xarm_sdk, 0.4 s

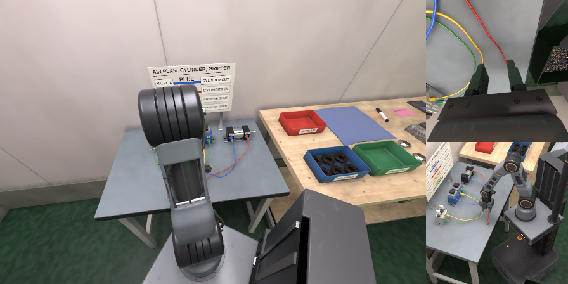R 253 -211 73, 6 5 -100, -56 83 1, 39. Base. Head -65 46. Camera -26 93 722, 29 -63 -72, -91 -42 0
arm.set_servo_cartesian([253.3, -211.2, 72.6, 179.6, 4.2, -145.9])
arm.set_gripper_position(348)
base.move(0.0, 0.0, 0.0)
head.move(-65.2, 45.8)

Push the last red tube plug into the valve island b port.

arm.set_servo_cartesian([280.0, -156.5, 65.4, 179.6, 4.3, -133.0])
